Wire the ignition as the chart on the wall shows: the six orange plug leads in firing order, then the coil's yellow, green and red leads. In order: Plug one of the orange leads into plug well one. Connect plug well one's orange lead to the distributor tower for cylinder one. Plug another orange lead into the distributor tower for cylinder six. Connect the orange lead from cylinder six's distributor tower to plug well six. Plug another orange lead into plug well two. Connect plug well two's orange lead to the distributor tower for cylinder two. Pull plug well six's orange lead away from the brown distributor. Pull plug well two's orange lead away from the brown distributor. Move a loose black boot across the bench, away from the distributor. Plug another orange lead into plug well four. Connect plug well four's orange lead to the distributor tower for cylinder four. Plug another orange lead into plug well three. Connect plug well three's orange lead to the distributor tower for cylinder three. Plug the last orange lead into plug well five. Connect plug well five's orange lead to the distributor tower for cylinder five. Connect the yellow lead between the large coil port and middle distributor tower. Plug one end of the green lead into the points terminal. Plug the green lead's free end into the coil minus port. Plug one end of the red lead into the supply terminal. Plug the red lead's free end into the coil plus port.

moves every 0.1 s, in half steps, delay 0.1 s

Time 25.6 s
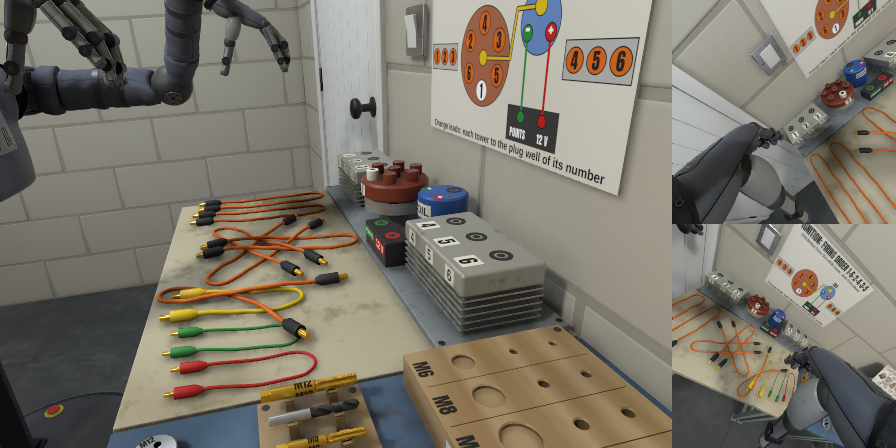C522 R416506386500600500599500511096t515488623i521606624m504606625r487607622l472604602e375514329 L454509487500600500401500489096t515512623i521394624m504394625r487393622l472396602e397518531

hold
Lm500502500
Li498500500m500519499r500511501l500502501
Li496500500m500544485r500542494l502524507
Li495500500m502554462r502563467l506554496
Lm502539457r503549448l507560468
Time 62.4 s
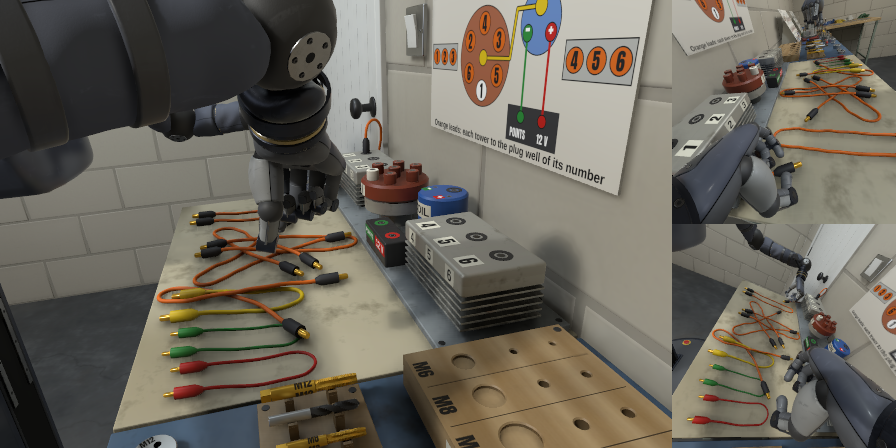C522 R477545350483598502514500599011t517528606i517566608m506543574r490540566l479539559e423504277 L471575487467590471438503579012t517472607i518434608m506456574r490460566l479461560e396539529

L503514497
L503526497500502498500
L503528497
L502524500
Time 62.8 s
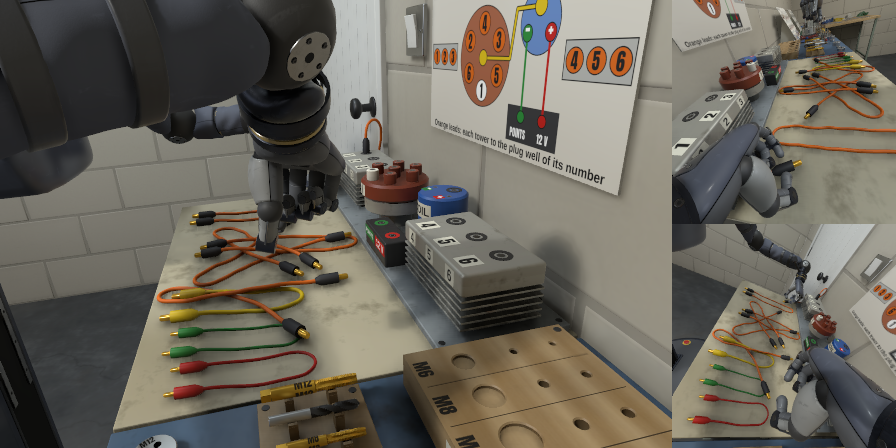C522 R477545350483598502514500599011t517528606i517566608m506543574r490540566l479539559e423504277 L472580487468590471439504579012t517472607i518434608m506456574r490460566l479461560e397541528

L500514500
hold
hold
Lt500495500i500505500
hold
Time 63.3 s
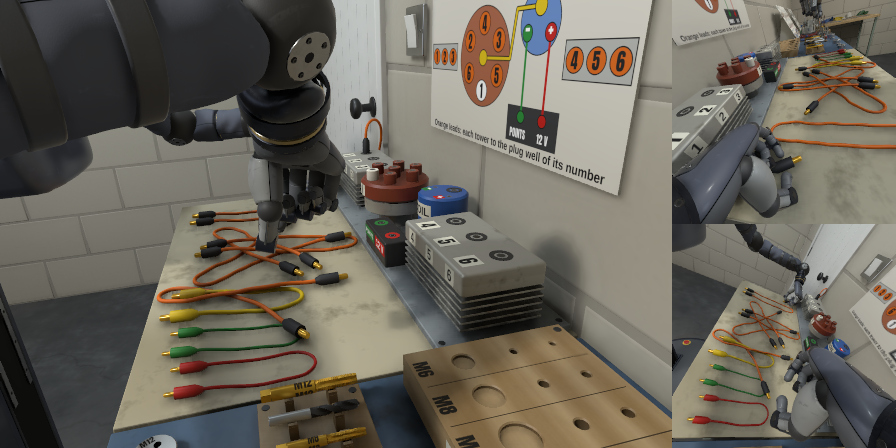C522 R477545350483598502514500599011t517528606i517566608m506543574r490540566l479539559e423504277 L472581487468590471439504579012t517472607i518434608m506456574r490460566l479461560e397541527

Li500505500
Li501505500
Lt500498500i500503500
Lt501498498i501505497
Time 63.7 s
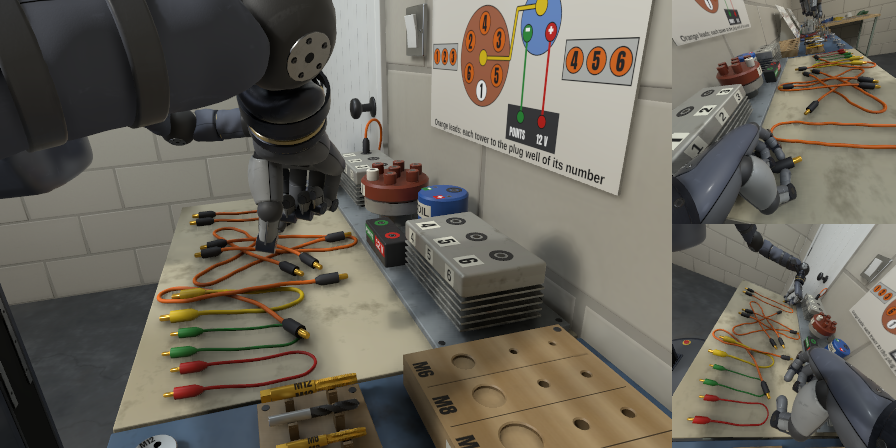C522 R477545350483598502514500599011t517528606i517566608m506543574r490540566l479539559e423504277 L472581486468590471439504579005t517468607i518440609m507456574r490460566l479461560e397541527

Lt502487493i503514492m500500498r500499498l500499498
Lt503479487i505521486m500500497r500500497l501500497
Lt503477486i503521485m500500497l501499497
Li502522485m500500497r500500497l501499497
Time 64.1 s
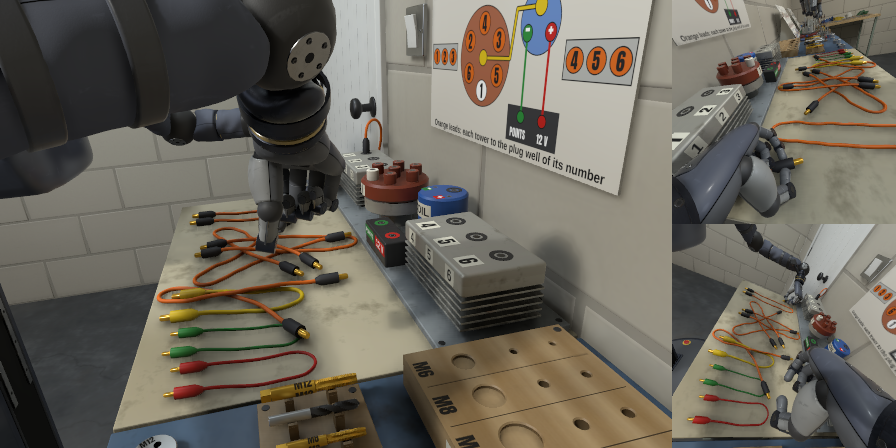C522 R477545350483598502514500599011t517528606i517566608m506543574r490540566l479539559e423504277 L472581487468590471439504579003t517467606i520442608m507456571r490460563l479461557e397541527

Lm500500497r500500497
Lm500500497l500500498
Lm500500497r499500497l500500498
L500498500
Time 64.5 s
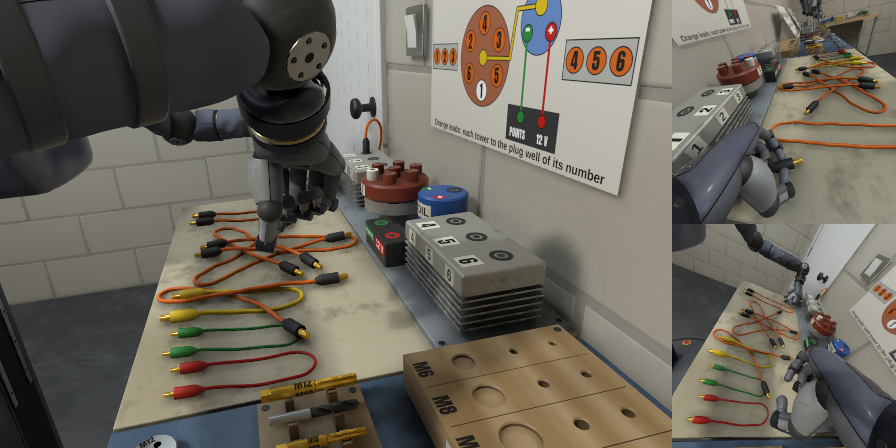C522 R477545350483598502514500599011t517528606i517566608m506543574r490540566l479539559e423504277 L472581487468590471439504579002t517466606i519442608m507456568r491460561l479460555e397541527

L500494500m500500497r500499497l500499498
L500484500502500498500
L500474500505500497500
L498458498508500491500t504478485i505522483m500499498r499499499l500499499
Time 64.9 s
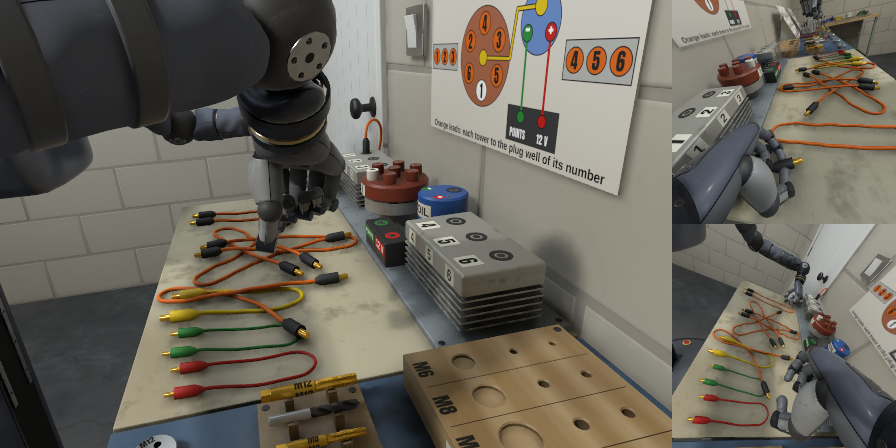C522 R477545350483598502514500599011t517528606i517566608m506543574r490540566l479539559e423504277 L472579487469591472439503579002t517466607i519442609m507456564r490459557l479459552e396540528

L497442495514500484500
L498430491521500478500
L498424489526500473500i505522484r500498499
L499424484527500467500
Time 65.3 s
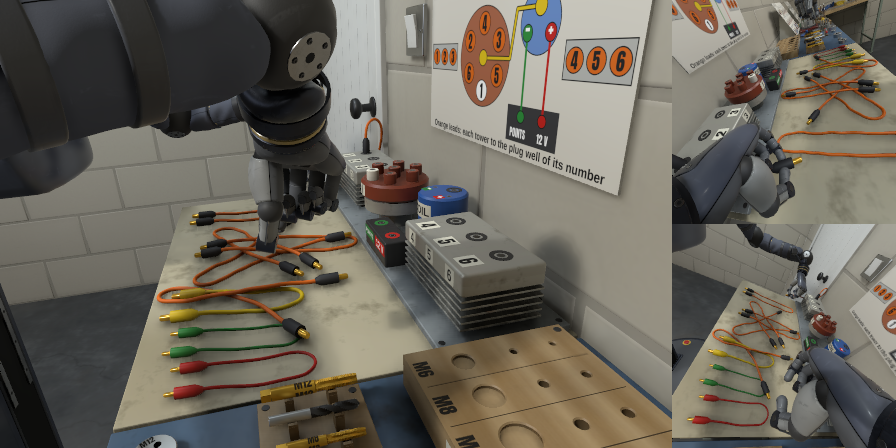C522 R477545350483598502514500599011t517528606i517566608m506543574r490540566l479539559e423505277 L472566486481597484439501580003t517466606i518442608m507455563r490458556l478458551e393535533

L503428478528500463500
L504436472531500462500
L507444469531500462500
L511454459531502460500
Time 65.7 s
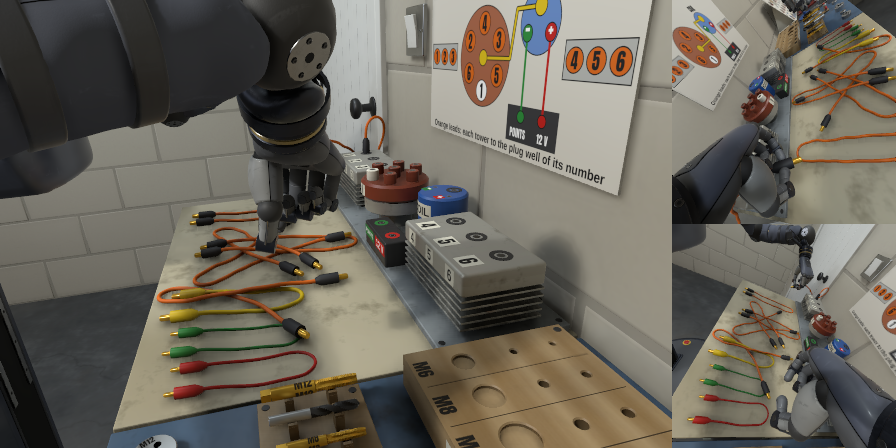C522 R477545350483598502514500599011t517528606i517566608m506543574r490540566l479539559e423505277 L474552482509599507439500580003t517466606i518442608m507455563r490457556l478458551e393530536

L517462448531502460500
L524470436529500459500
L530478425529500459500
R500500500 L532484417531500462500
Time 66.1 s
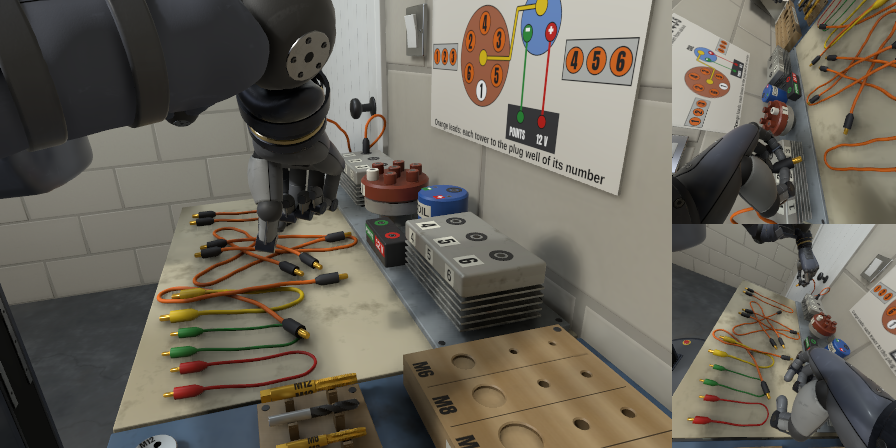C522 R477545350483598502514500599011t517528606i517566608m506543574r490540566l479539559e423505277 L478544472534590526440500580003t517466606i518442608m507455563r490457556l478458551e399532533

L535486413531500462500
L541488415529500461500
L544490419526502463500
L551492431524502466500
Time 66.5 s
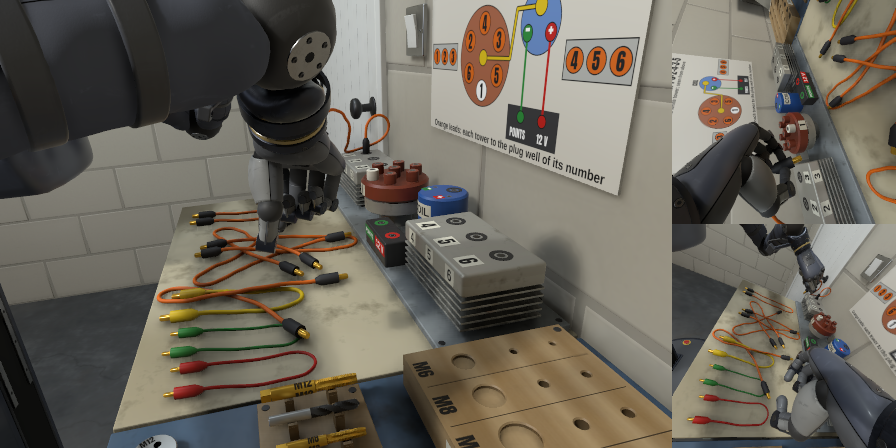C522 R477545350483598502514500599011t517528606i517566608m506543574r490540566l479539559e423505277 L487540455557569544440499580002t518466606i518442608m507455563r490457556l478458551e416538519

L563496446520500474500
L570500462514500481500
L568508478509500488500
L557516490506500493500
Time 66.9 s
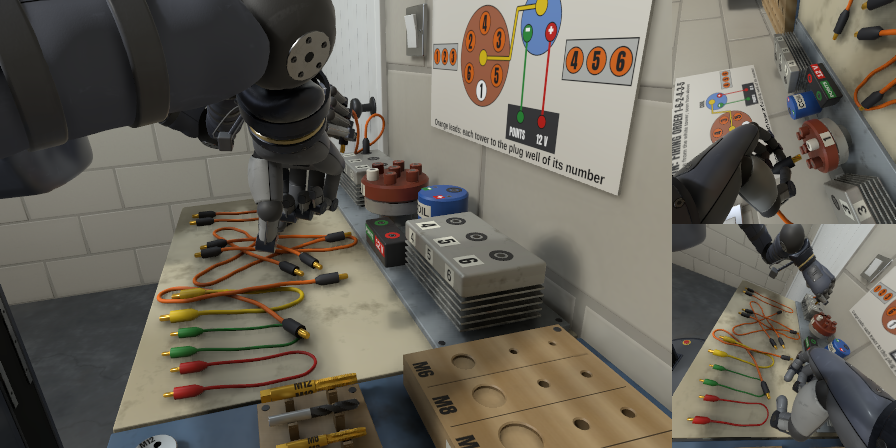C522 R477545350483598502514500599011t517528606i517566608m506543574r490540566l479539559e423505277 L500539443569550552440500580002t519466606i518442608m507455563r490457556l478458551e426541506

L538528496503502497500
L521528498
L506516499500500498500t501478485i505522483
hold
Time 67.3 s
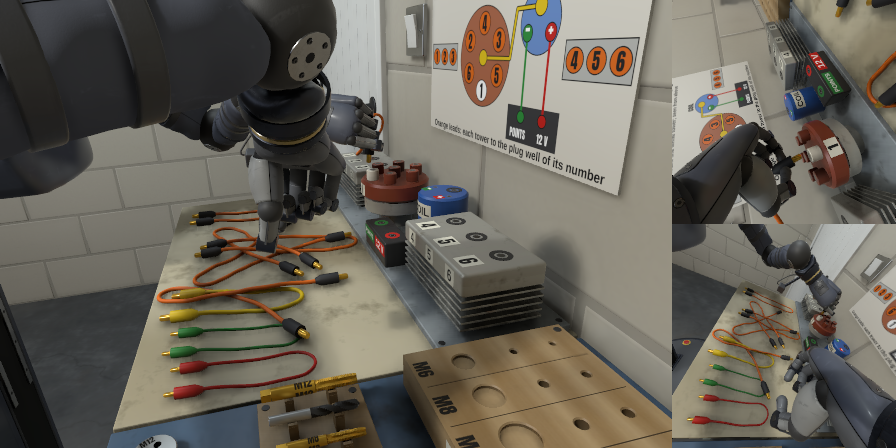C522 R477545350483598502514500599011t517528606i517566608m506543574r490540566l479539559e423505277 L510544441571546553440500580002t519466606i518442608m507455563r490457556l478458551e427542502

L500500500
hold
L501502504502500498500
L505504507508500493500e498496508
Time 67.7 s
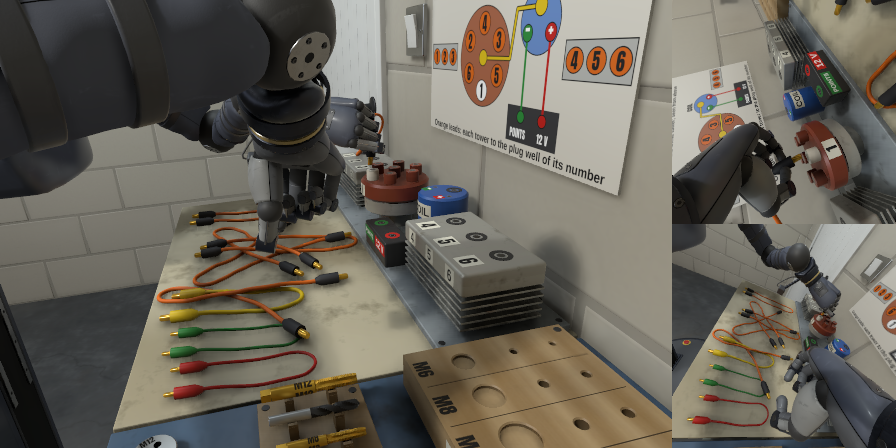C522 R477545350483598502514500599011t517528606i517566608m506543574r490540566l479539559e423505277 L510544441571546554440500580002t519466606i518442608m507455563r490457556l478458551e427542503

L505506507508500491500
L503504505
hold
hold
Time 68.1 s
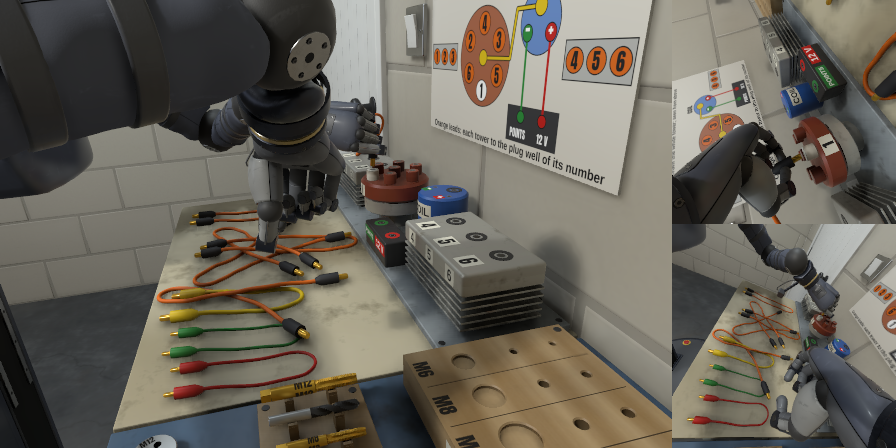C522 R477545350483598502514500599011t517528606i517566608m506543574r490540566l479539559e423505277 L511545442573541555440500580002t518466606i518442608m507455563r490457556l478458551e426542504

L498500498
L497500495t500478486i505523483
L497502495
L498504498
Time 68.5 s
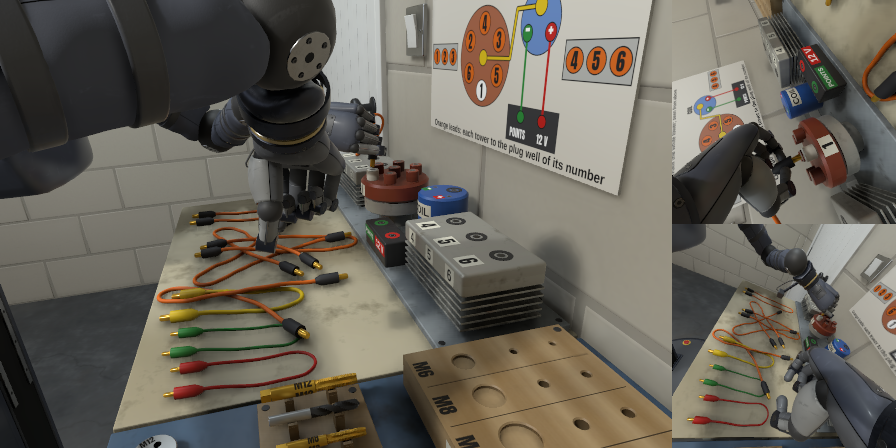C522 R477545350483598502514500599011t517528606i517566608m506543574r490540566l479539559e423505277 L510545442573541555440500580002t518466606i518442608m507455563r490457556l478458551e426542503

L500506500
L500508500
L498506498
L495504495
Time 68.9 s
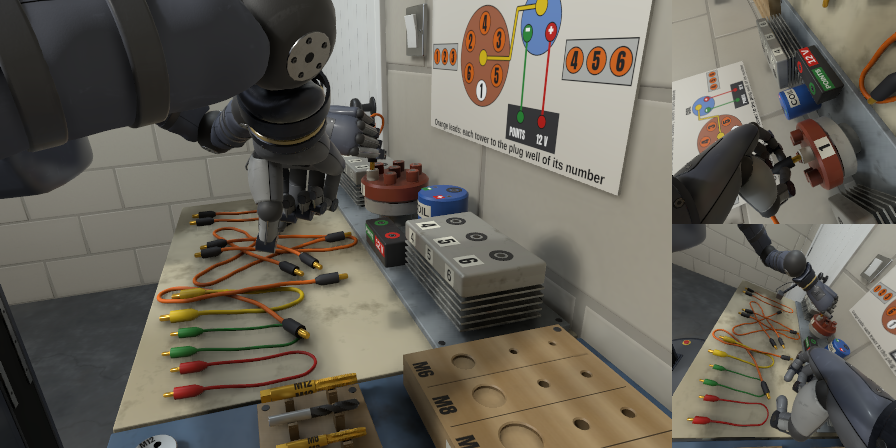C522 R477545350483598502514500599011t517528606i517566608m506543574r490540566l479539559e423505277 L510546442573541555440500580002t518466606i518442609m507455563r490457556l478458551e426543503

L495504495
L495504495
L495506495
hold
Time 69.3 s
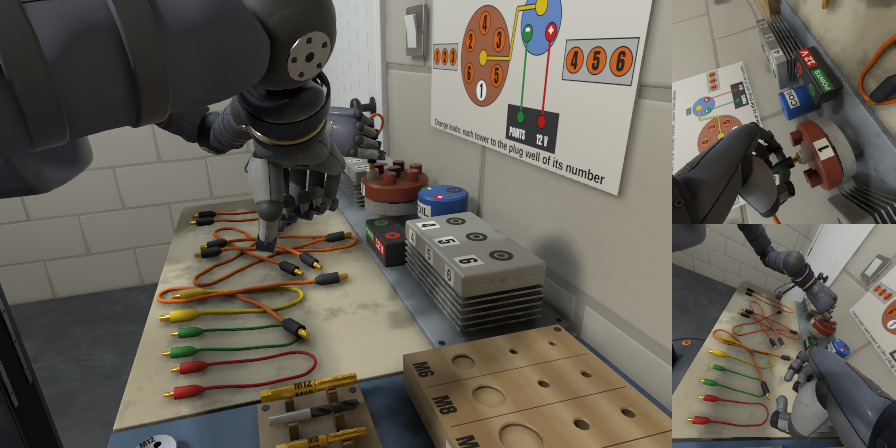C522 R477545350483598502514500599011t517528606i517566608m506543574r490540566l479539559e423505277 L510547441573540555439500580002t517466606i518442609m507455563r490457556l478458551e426544503

L497506497
L497506497
hold
hold
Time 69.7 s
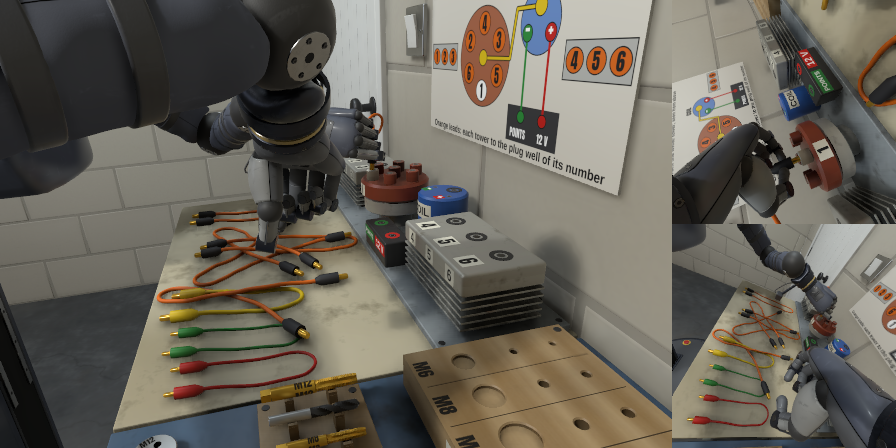C522 R477545350483598502514500599011t517528606i517566608m506543574r490540566l479539559e423505277 L510547441573540555439500580002t516466607i518442608m507455563r490457556l478458551e426544503

hold
L497508495
L495512495
L491514496
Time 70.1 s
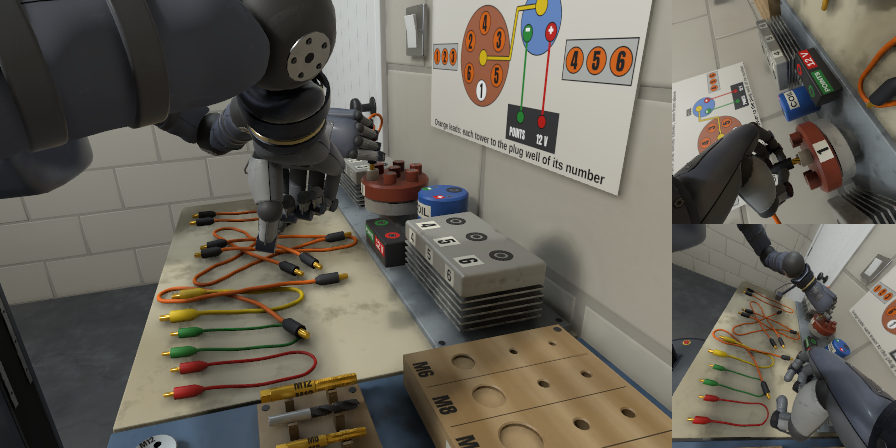C522 R477545350483598502514500599011t517528606i517566608m506543574r490540566l479539559e423505277 L510547441573540555439500579002t514466607i518443608m507455563r490457556l478458551e426544502

L490516498
L493518503
L495520505
L497522505
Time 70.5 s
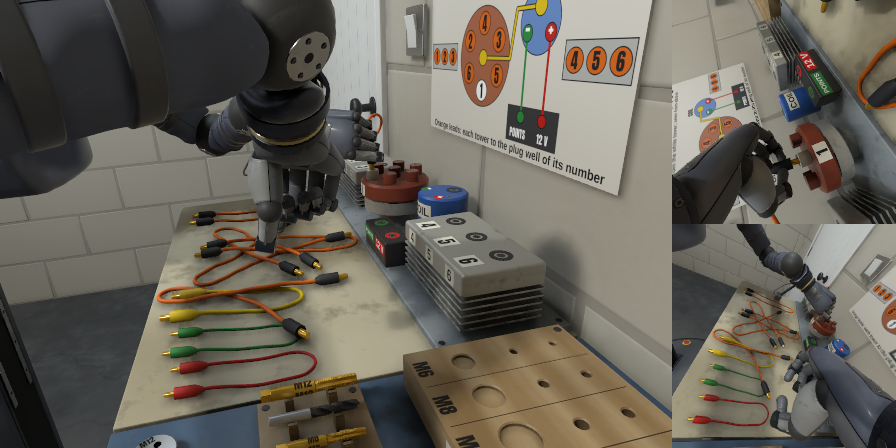C522 R477546350483598503514500599011t517528606i517566608m506543574r490540566l479539559e423505277 L509548441573540555440501580002t514465607i518442609m507455563r490457556l478458551e425545503

L499516504t506478485i505522483
L498514502
L496514499
L494516499
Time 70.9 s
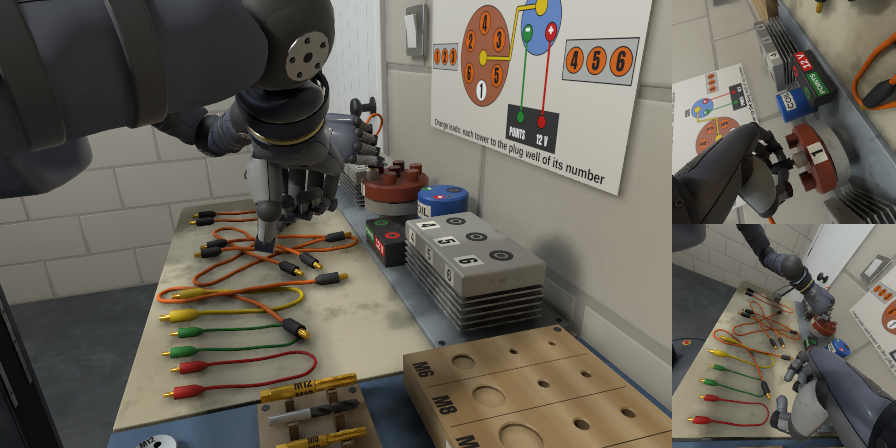C522 R477545350483598503514500599011t517528606i517566608m506543574r490540566l479539559e423505277 L509549441573540555440501580002t515466607i518442609m507455563r490457556l478458551e424545503

L492518500
L491518504
L492520507
L495520505
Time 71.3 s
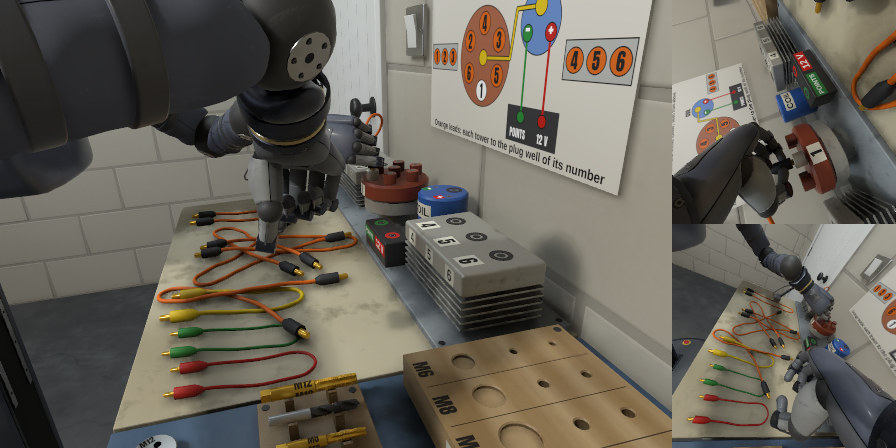C522 R477545350483598503514500599011t517528606i517566608m506543574r490540566l479539559e423505277 L509549441574540555440501580002t515465607i518442609m507455563r490457556l478458551e424545503

L495520503
hold
L496512501
hold
hold
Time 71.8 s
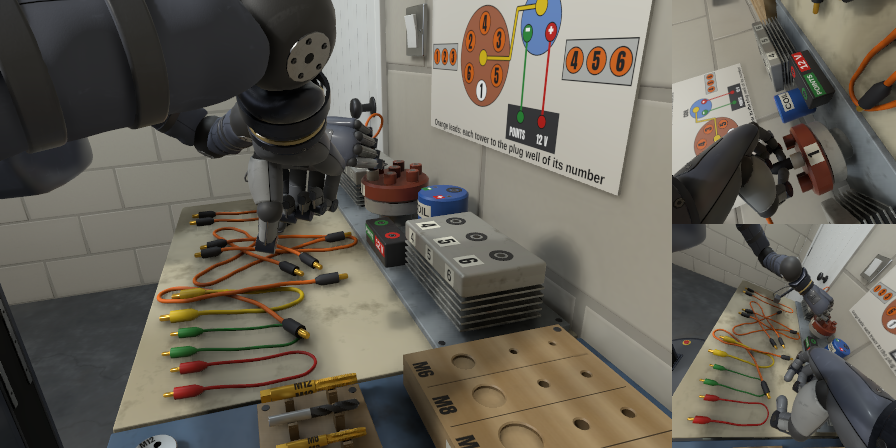C522 R477545350483598503514500599011t517528606i517566608m506543574r490540566l479539559e423505277 L509550441573540555440501580002t515465607i518442609m507455563r490457556l478458551e424546503

L496510499
L497510497
L495510497
L492512498
L491512502
L491514504
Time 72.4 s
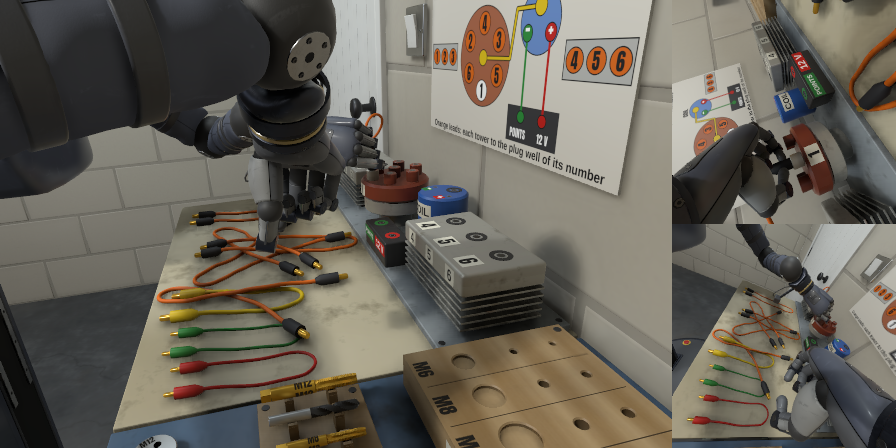C522 R477545350483598502514500599011t517528606i517566608m506543574r490540566l479539559e423505277 L509550441573540555440501580002t515465607i518442609m507455563r490457556l478458551e424546503

L495514505
L499516504
L498516500
L497518497
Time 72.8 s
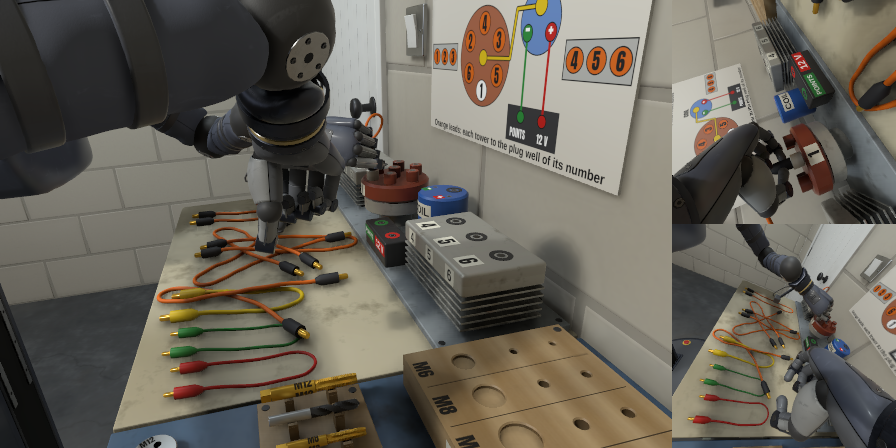C522 R477545350483598503514500599011t517528606i517566608m506543574r490540566l479539559e423505277 L509550441573540555440501580002t515465607i518441609m507455563r490457556l478458551e424546503

L494518499
L492520500
L491520502
L491522506
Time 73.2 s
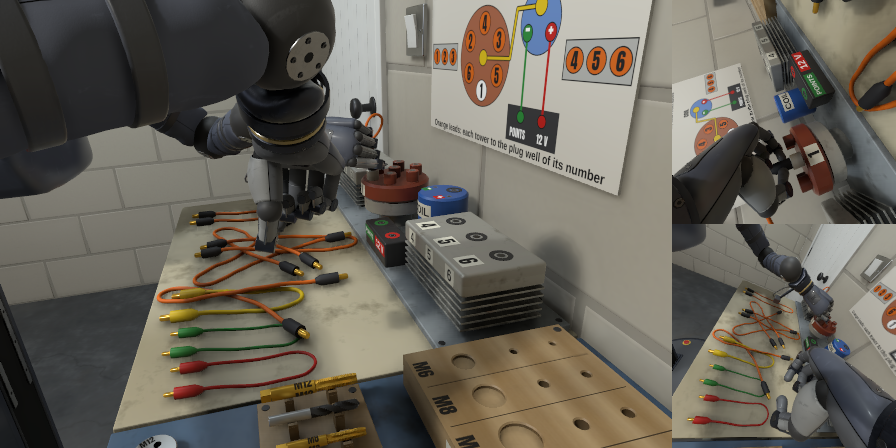C522 R477545350483598503514500599011t517528606i517566608m506543574r490540566l479539559e423505277 L509550441573540555440501580002t515465607i518441609m507455563r490457556l478458551e424546503

L493522505
L495522503
hold
hold
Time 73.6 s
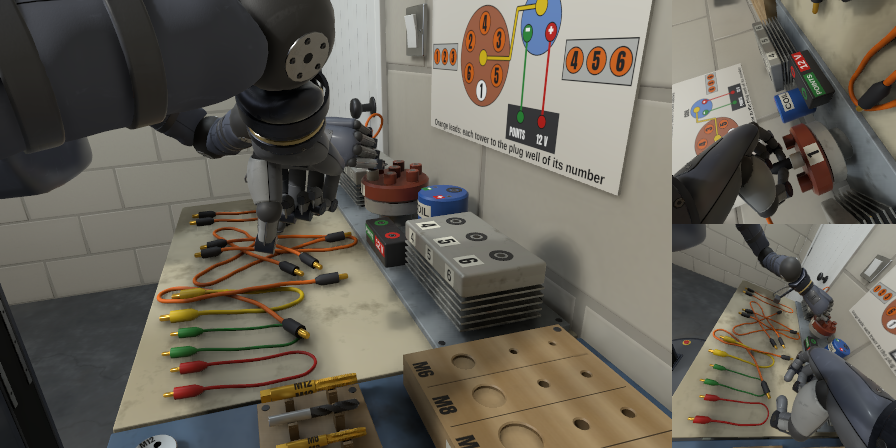C522 R477545350483598503514500599011t517528606i517566608m506543574r490540566l479539559e423505277 L509550441574540555440501580002t515465607i518441609m507455563r490457556l478458551e424546503

hold
L495512503t503488493i503513492
L495504503t500499500i500501500
L493504503t499502500i499499500
L492504500t499503500i498498499
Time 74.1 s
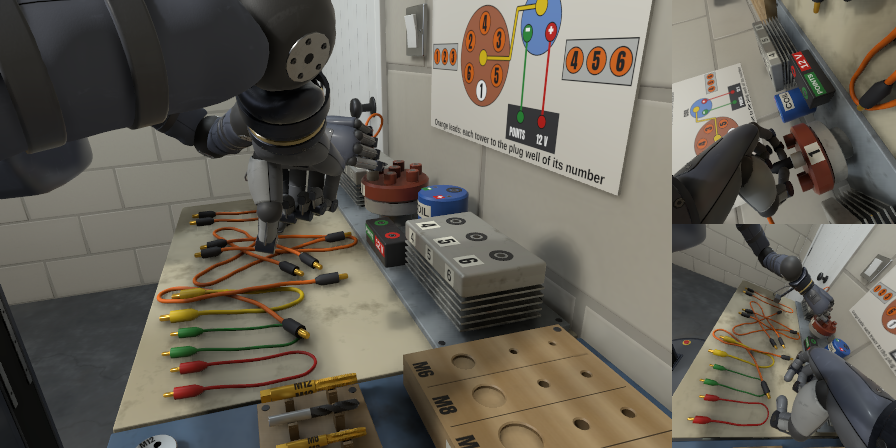C522 R477546350483598503514500599011t517528606i517566608m506543574r490540566l479539559e423505277 L509550441573541555440500580003t515466607i519440610m507455563r490457556l478458551e424546503

L487492495t500505501i499497499
L477478485t500507500i499494499m500501503r500501502l500501501
L467466474t501504500i499495499m500501507r500500504l500500503e515492489
L460458467t502502499i500498499m500502507r500501504l500501504
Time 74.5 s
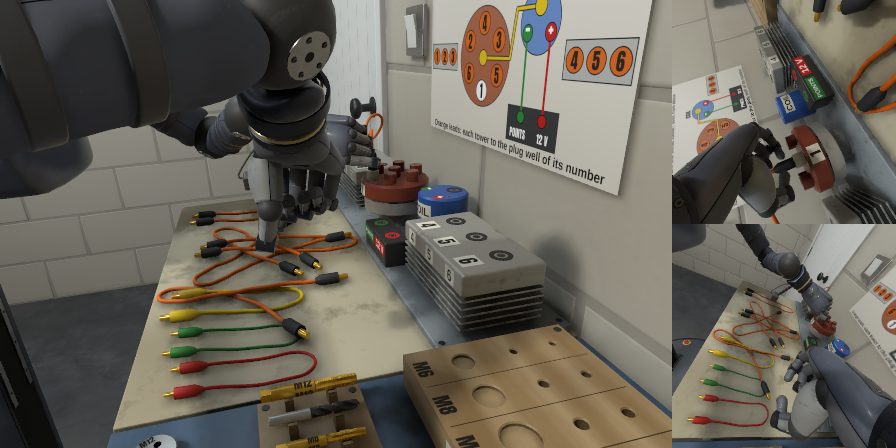C522 R477545350483598502514500599011t517528606i517566608m506543574r490540566l479539559e423505277 L505547439573541555440500580012t515472607i517434609m507456564r490457557l478459552e425545502

L453452461m500500506r500503504
L451450461m500500505r500503504l501503504
L468466477t501500500r500501505l501502503
Ll501501503
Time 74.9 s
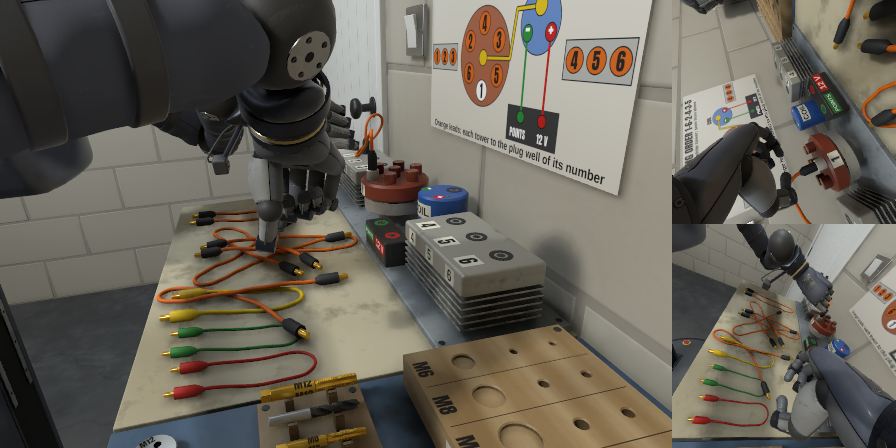C522 R477545350483598502514500599011t517528606i517566608m506543574r490540566l479539559e423504277 L496538432573541555440500580012t517472606i517434608m507457572r490460562l478460556e429544497

L500500500r500500502
Lr500500501l500500501
L496500499498502502500t500496500i500504500
L474498497488510516500t500497499i500503499
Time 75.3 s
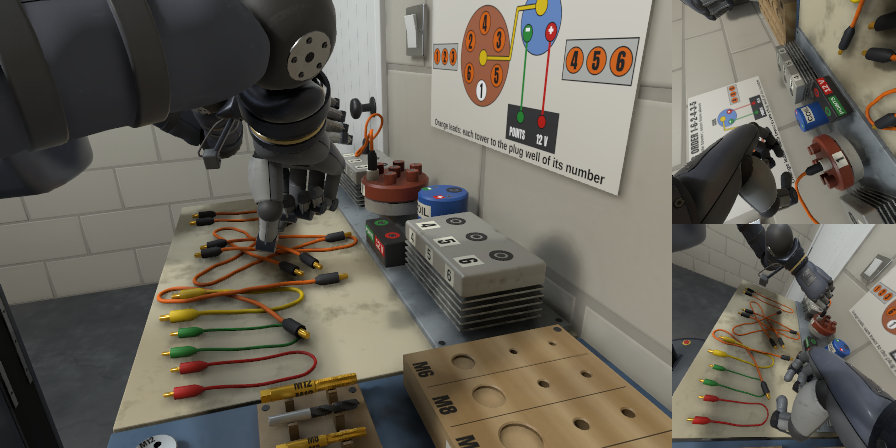C522 R477545350483598502514500599011t517528606i517566608m506543574r490540566l479539559e423504277 L495537431573541555440500580012t517472606i517434608m507457574r490460566l479461559e430544496

L450498493479520532500t501490496i502510495m500500498r500499498l501499498
L440498493475524540500t500499500i500502499m500500501r500500501l501500500
L442498494477524542500t501494498i501507498m500500499r500500499l500500499
L444498492479524542500t500503502i499497503m500500501r500500501l500500501
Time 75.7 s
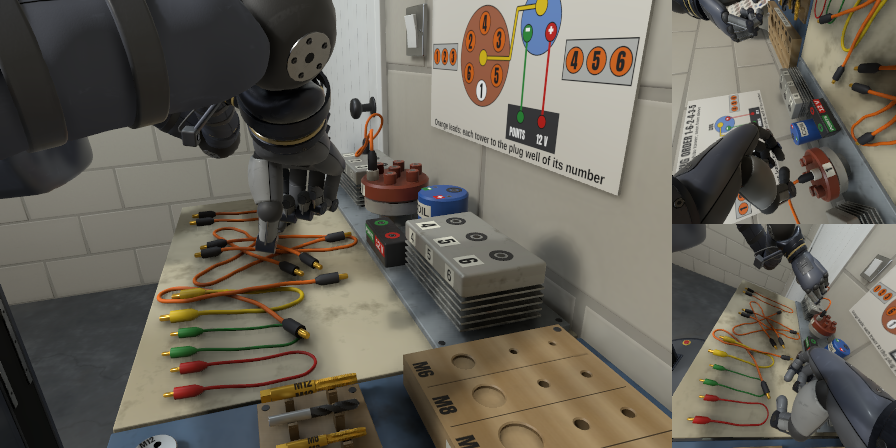C522 R477545350483598503514500599011t517528606i517566608m506543574r490540566l479539559e423504277 L486537429569561540450500587002t518465604i519441605m507457573r490460565l479461558e428545499

L445498490480524545500t500499500i500503500r500500499
L443502490482524545500t499503502i499496502r500500501
L443506490484524546500
L445518490486522548500t500502501
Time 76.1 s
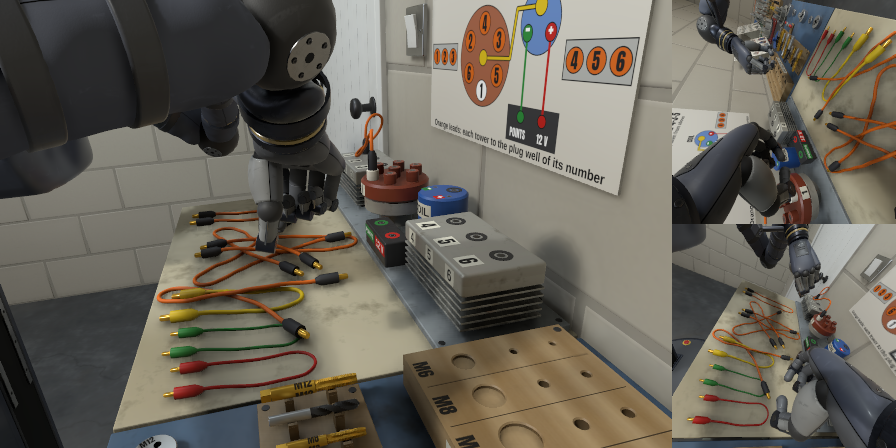C522 R477545350483598503514500599011t517528606i517566608m506543574r490540566l479539559e423504277 L472538426547587516469500595003t517466606i518440607m507457574r490460565l479461559e426544501

L447530489488522548500
L448546487490522549500
L447560489492520549500
L449568489495518550500
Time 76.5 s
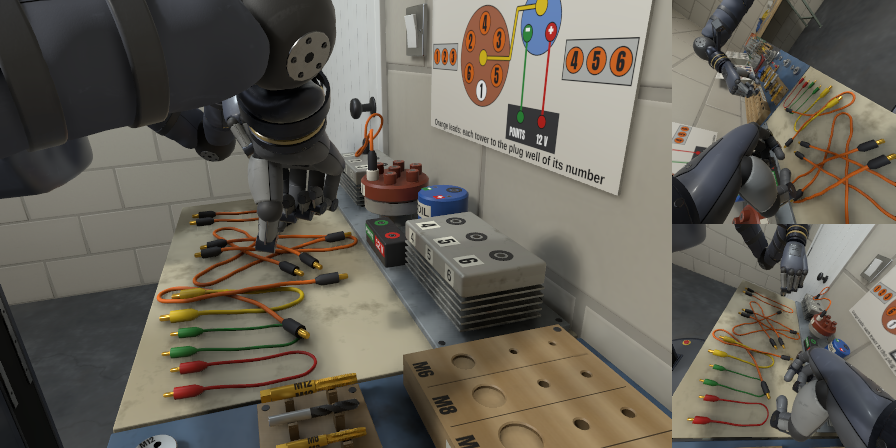C522 R477545350483598503514500599011t517528606i517566608m506543574r490540566l479539559e423504277 L459547423515599502486500599005t518468606i518438608m507457574r490460566l479461559e422549500

L451572490498518549500
L459576489501518543500
L467578491504516538500
L479578493509512533500
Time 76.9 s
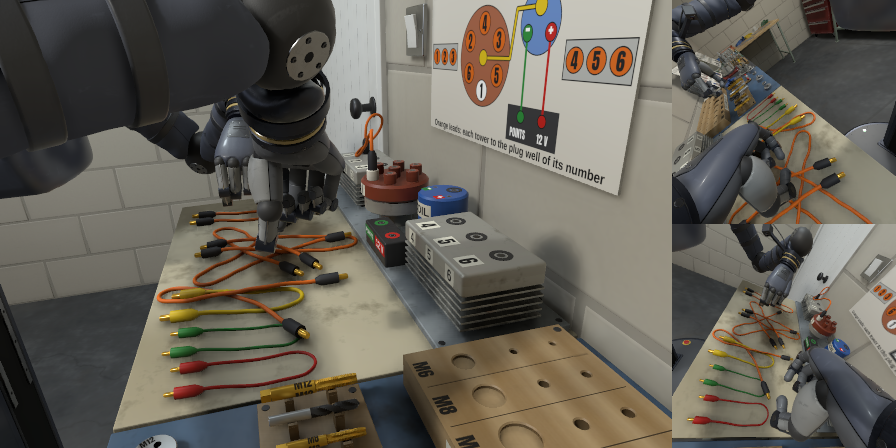C522 R477545350483598502514500599011t517528606i517566608m506543574r490540566l479539559e423504277 L448561421485599501498498600005t518468606i518438608m507457574r490460566l479461559e418554498

L491574496513510525500
L497546497509506514500
hold
hold
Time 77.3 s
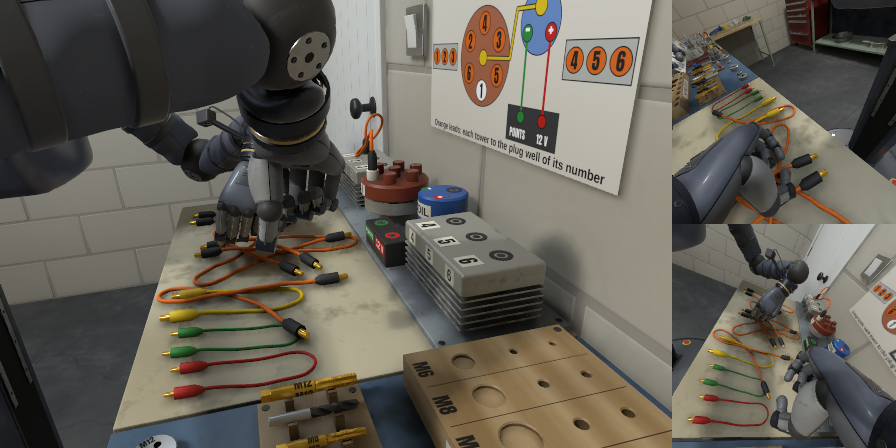C522 R477545350483598502514500599011t517528606i517566608m506543574r490540566l479539559e423504277 L445575420466593510506491599005t518468606i518438608m507457574r490460566l479461559e418556494

hold
hold
hold
L501514496
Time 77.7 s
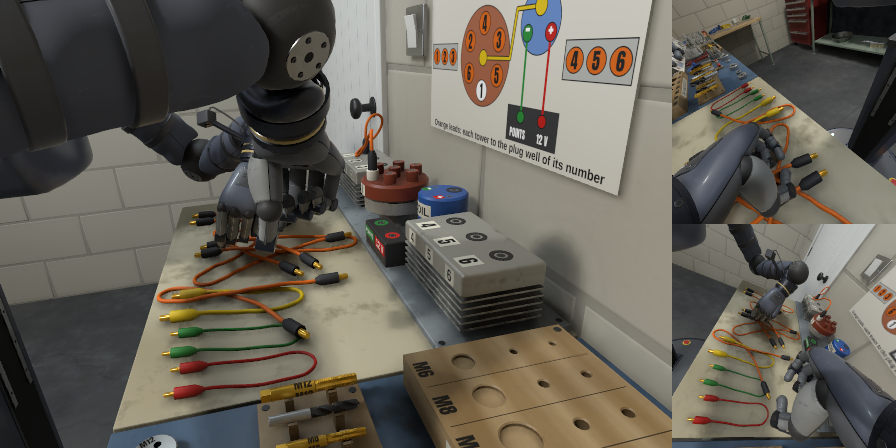C522 R477545350483598502514500599011t517528606i517566608m506543574r490540566l479539559e423504277 L445575420466594510506491599005t518468606i518438608m507457574r490460566l479461559e418556494

L499528496
L499530496
L500526500
L500516500
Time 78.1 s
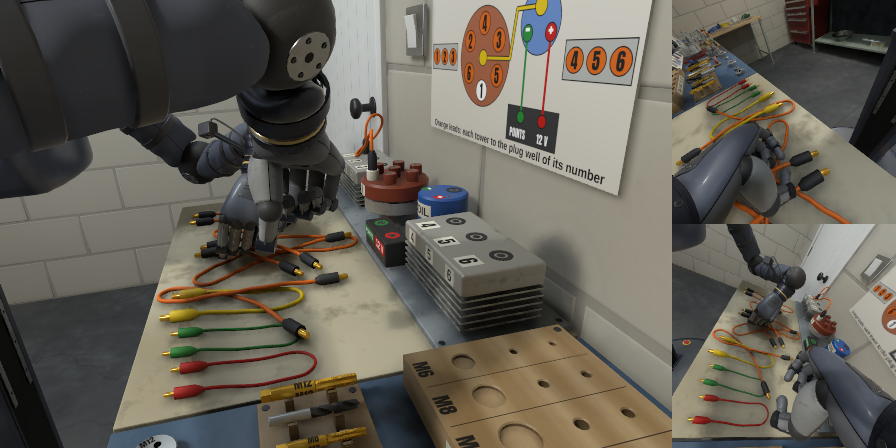C522 R477545350483598502514500599011t517528606i517566608m506543574r490540566l479539559e423504277 L445581419466594510506491599005t518468606i518438608m507457574r490460566l479461559e416558494

hold
hold
Lt500497500i501503500
Lt500495500i501505500
